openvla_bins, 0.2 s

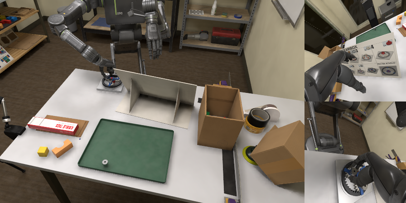R -288 -177 1381, -2 74 67, 71 -47 53, 29, tips 14 25 124, 24 69 125, 5 68 125, -10 42 57, -22 41 52. L -11 -263 1127, -2 74 68, -17 -67 72, 96, tips 15 12 123, 21 -106 124, 4 -106 125, -13 -107 122, -28 -104 102. Base. Camera 871, 2 -74 -67

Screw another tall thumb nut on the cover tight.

128 128 128 128 128 128 89 128 128 128 128 128 128 128 128 128 128 128 129 128 128 129 128 128 128 128 128 128 255 128 128 128 128 128 128 128 128 128 128 128 128 128 128 128 128 128 128
